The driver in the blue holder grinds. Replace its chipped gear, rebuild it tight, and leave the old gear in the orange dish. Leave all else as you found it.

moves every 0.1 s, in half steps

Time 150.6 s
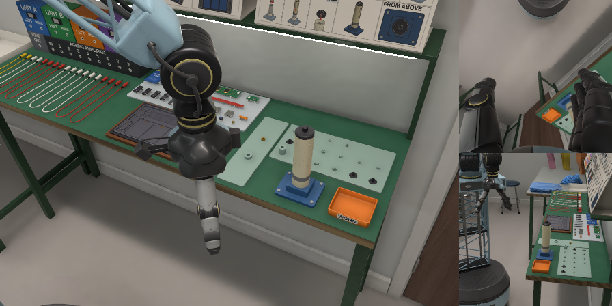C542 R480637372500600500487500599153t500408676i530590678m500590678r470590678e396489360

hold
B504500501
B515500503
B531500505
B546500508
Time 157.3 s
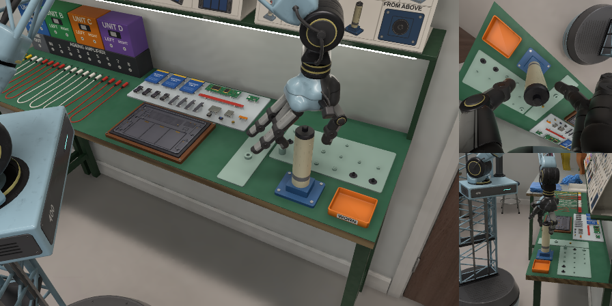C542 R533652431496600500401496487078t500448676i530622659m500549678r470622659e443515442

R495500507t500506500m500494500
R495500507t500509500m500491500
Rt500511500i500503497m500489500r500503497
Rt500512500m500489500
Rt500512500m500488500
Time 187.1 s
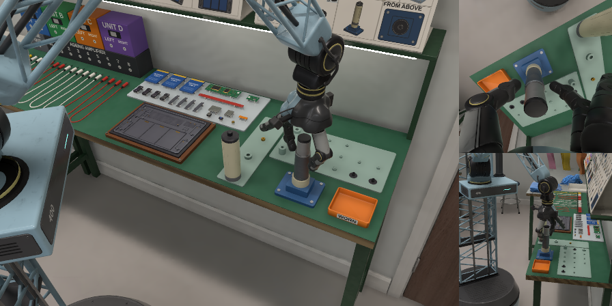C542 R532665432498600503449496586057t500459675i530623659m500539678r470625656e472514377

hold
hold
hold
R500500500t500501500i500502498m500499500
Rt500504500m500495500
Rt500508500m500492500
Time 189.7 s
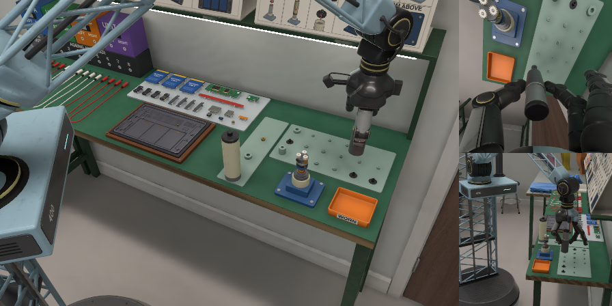C542 R570660443500600503533497594031t500471675i530599674m500525677r470595676e482528393

R569590522501544498500i500495502
R543586512501528496500
R521570506501514496500
R506550502
R502534501
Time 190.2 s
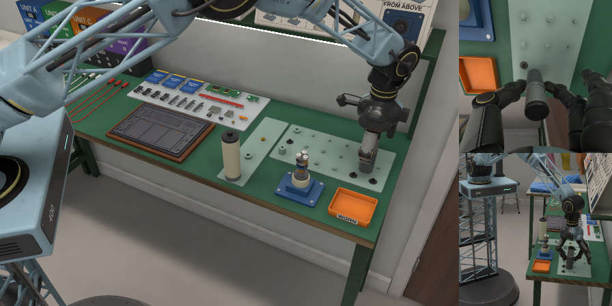C542 R578679446501600504549496587031t500471675i530595676m500525677r470595676e490546400

R501518498
R498506499
hold
R500500500
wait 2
R500502500t500513496m500480493
Rt500499500m500499500
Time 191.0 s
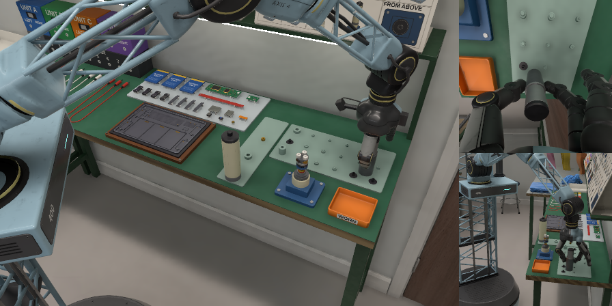C542 R578680446502600504549496587032t500470675i530595676m500525677r470595676e491547400

Rm500501500
hold
Rt500500499
R500498500t500499500m500501500
R500488500t500495500i500502499m500505500r500502499
R500472500t500492500i500515492m500509500r500515492
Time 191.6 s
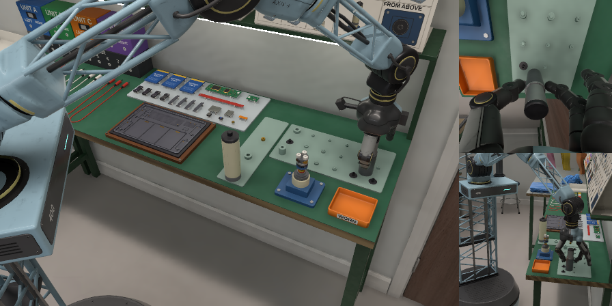C542 R578679446502600504549496587041t500466675i530596675m500530678r470596676e491546400

R498442499500502500500i500517491m500507500r500517491
R496418499t500497501i500516490r500516490
R491392496500508500500t500500501i500515489r500515489
R481382495500518500500i500513490r500513490
R464386488499536502500
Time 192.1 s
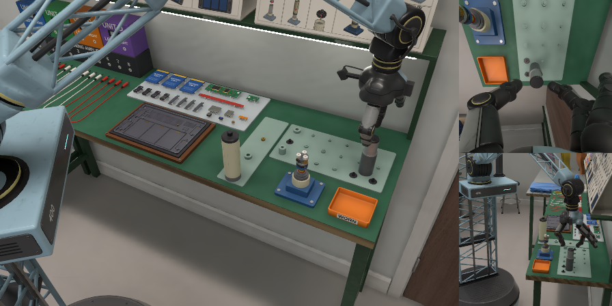C542 R576656445503600504556495583051t500462676i530622659m500536678r470621660e484533398

R444402483499554502500r500505496
R426434476499574502500i500502498
R412460471499588502500
R403490468499594502500
R402510470499596502500
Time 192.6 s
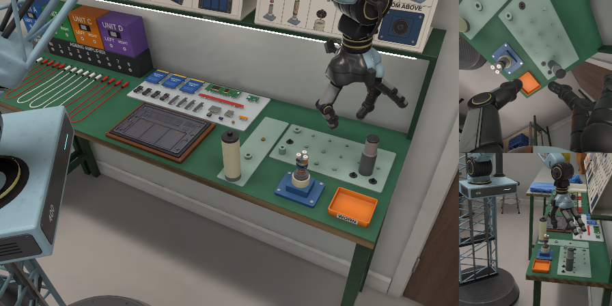C542 R555644439505600501596495527051t500462676i530625657m500536678r470624657e465511401

R402530470499594502500
R406544471499592502500
R418550473499580502500
R433546479499564502500
R456536486499544502500
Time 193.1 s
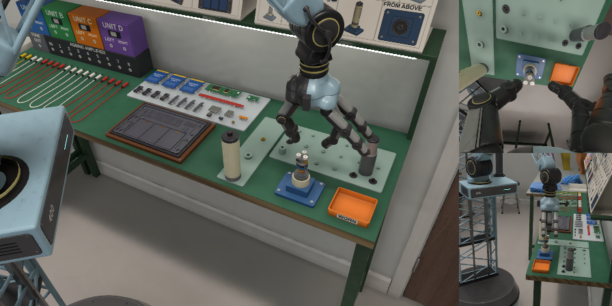C542 R535655433504600499591496459051t500462676i530625657m500536678r470624657e454504409

R473528492497526501500
R487518495497514501500
R494510500
hold
hold
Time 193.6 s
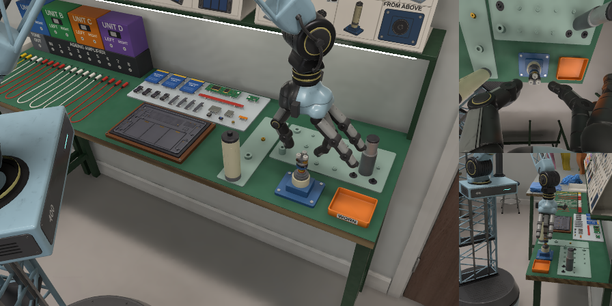C542 R532658432503600497587496451051t500462676i530625657m500536678r470624657e453505412

R500512500t500501500
R499524502t500504500m500497501
R497534501t500505500m500496501
R499530502t500505500m500496500
R498520499t500503499i500500501m500496499
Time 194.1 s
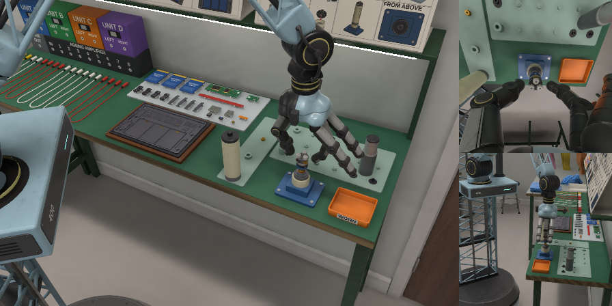C542 R532664432503600497587496451042t500467676i530625657m500532678r470624657e456507413

R501510498t500509498i500496504m500486496r500495504
Rt500501500i500500501m500498500r500501500
Rt500506499i500497503m500493499r500498502
Rt500497501i500501498m500505502r500503498
hold
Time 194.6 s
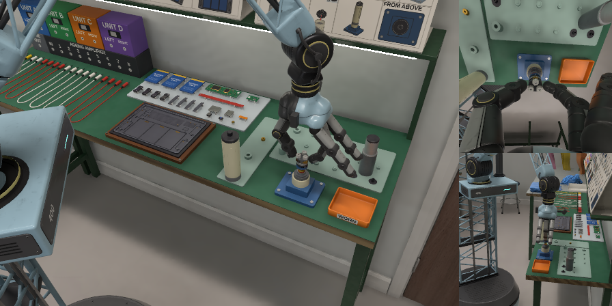C542 R532665432503600497587496451032t500471675i530621660m500526677r470624658e457508414

Ri500503497
Rt500503500m500496500
Rt500505500m500495500
Rm500495500
Rt500504500m500495500
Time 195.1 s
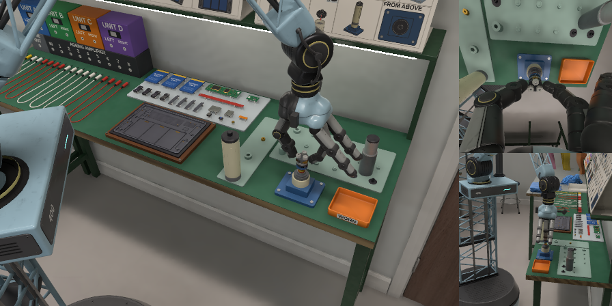C542 R532665432503600497587496451028t500473676i530621660m500524678r470625657e457508414

Rt500504500m500495500
Rt500501500i500503497m500498499
Rt500503499i500501499m500494498r500498502
Rt500506498i500497502m500490496r500494505
Rt500507497i500494505m500489496r500492507
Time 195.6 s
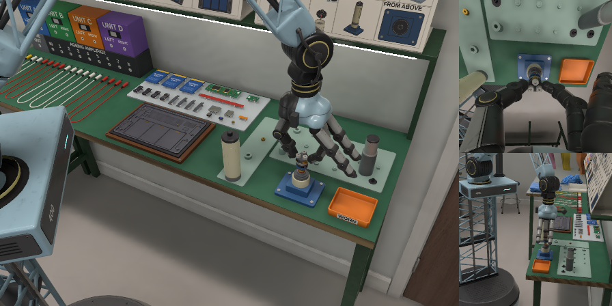C542 R532665432503600497587496451025t500474676i530617664m500522678r470621660e457508414

Rt500508497i500493505m500488496r500492506
Rt500508498i500495504r500492506
Ri500496503r500492506
Ri500494504r500492505
Ri500497502r500492505
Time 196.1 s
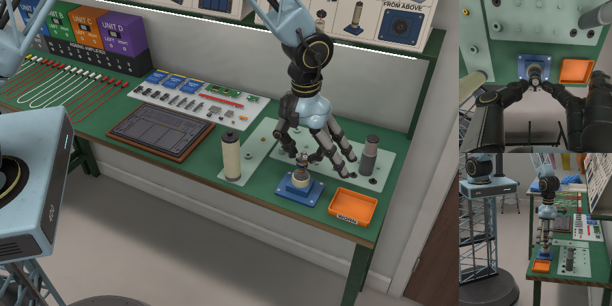C542 R532665432503600497587496451024t500475676i530608670m500522678r470608670e457508414

Rr500493504
Ri500498501r500493504
R500498500500502500500
R500496500i500498501r500495503
R500494500i500497501r500496502
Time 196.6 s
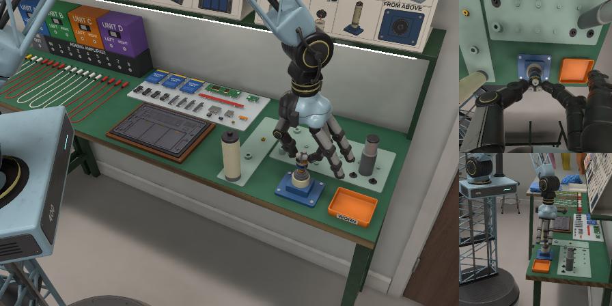C542 R532664432503600497587496450024t500475676i530605672m500522678r470600675e457508414

R500494500e500496489
Ri500496502e502496490
Ri500494503m500489497r500499500
hold
Ri500496502r500498500
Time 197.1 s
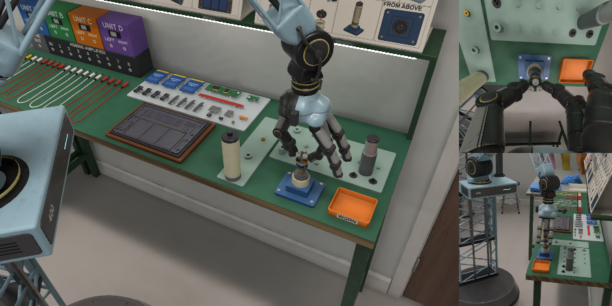C542 R532664432503600497587496450024t500475676i530598675m500522678r470597676e457507412

Ri500497501r500498501
hold
hold
R500490500
R497478503
R481470516500502500500
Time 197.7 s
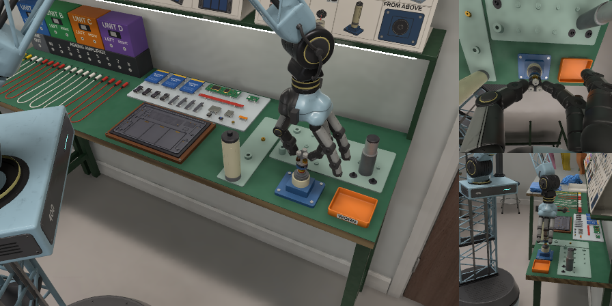C542 R532662432503600497587496450024t500475676i530595676m500522678r470595676e456506412

R461472535500506500500
R440482558500508500500
R425494574500510500500
R418506580500512500500
R418520580500512500500
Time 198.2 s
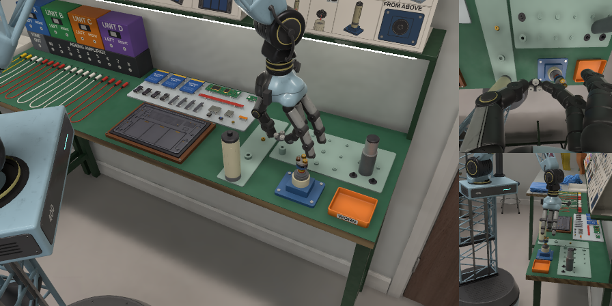C542 R518659447504600497583496444024t500475676i530595676m500522678r470595676e445502419

R421536575500510500500
R429552569499510502500
R440572558501508503500
R455588547502506501500
R470590529500504500500
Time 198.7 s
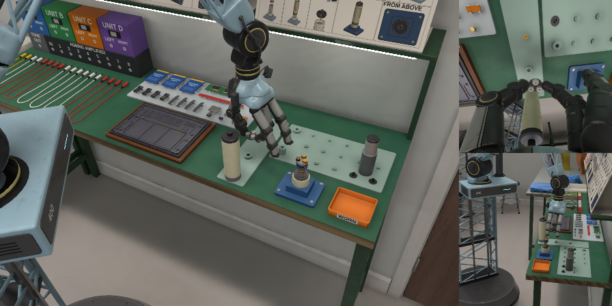C542 R501673463503600497578496438024t500475676i530595676m500522678r470595677e443508434

R484580515500502500500
R494558504
R500540500
R500518500
R500508500
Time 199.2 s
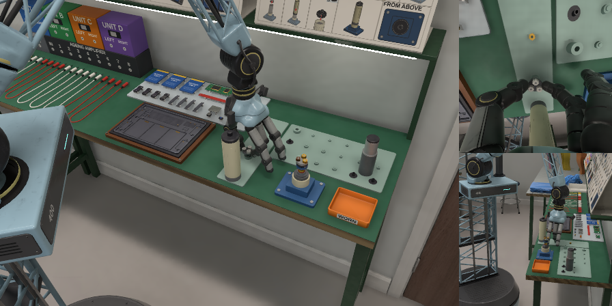C542 R499687465502600497577496437024t500475676i530595676m500522678r470595677e448517440

hold
R501500498
hold
hold
R500506500
R502512501
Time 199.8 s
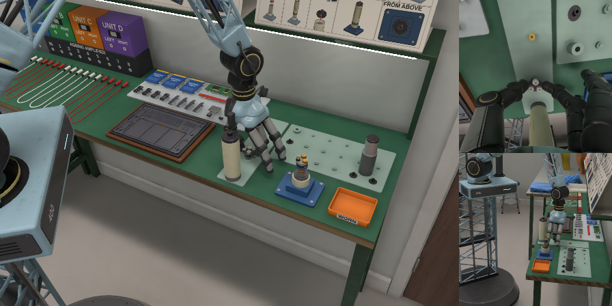C542 R499688465503600497577496437024t500475676i530595676m500522678r470595677e448517440

R502514501
R500510500
R498506499
hold
hold
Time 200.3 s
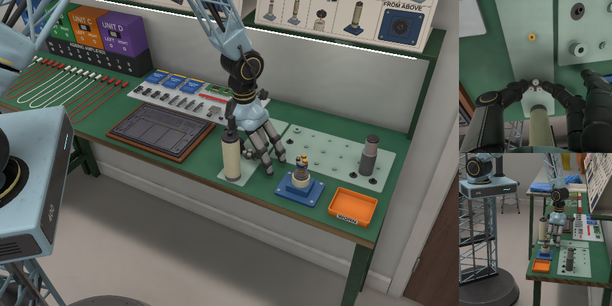C542 R499690465502600497577496437024t500475676i530595676m500522678r470595677e449519441

Rt500504499m500494498
R500502500t500499500m500499500
Rm500501500
hold
Rt500498500m500500499
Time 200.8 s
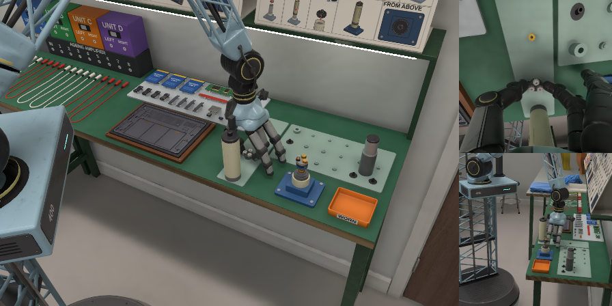C542 R499690465502600497577496437027t500475675i530595676m500525678r470595677e449519441

R498500499m500500499
R498490499t500493500i500502499m500505499r500502499
R501476498t500490500i500515492m500508500r500515491
R501448498t500493500i500520489m500507500r500519489
R504424495500498500500t500497500i500519488m500503500r500520488
